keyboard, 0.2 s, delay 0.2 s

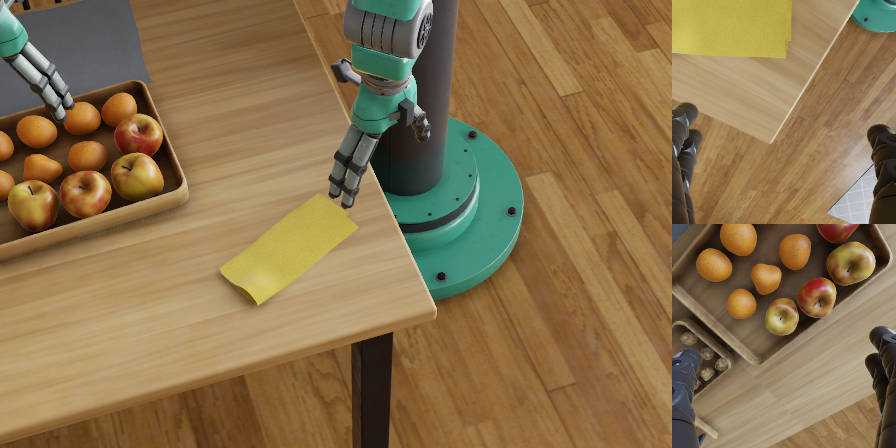R -440 1026 1031, 0 100 0, 96 0 -28, 126, tips 0 -75 146, 12 74 147, -12 74 147. L 41 1084 959, -1 100 -1, 72 1 70, 126, tips 0 76 145, 12 -74 146, -12 -74 147. Camera 1259, -1 78 62, 100 2 0

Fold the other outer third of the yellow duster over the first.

L> d5
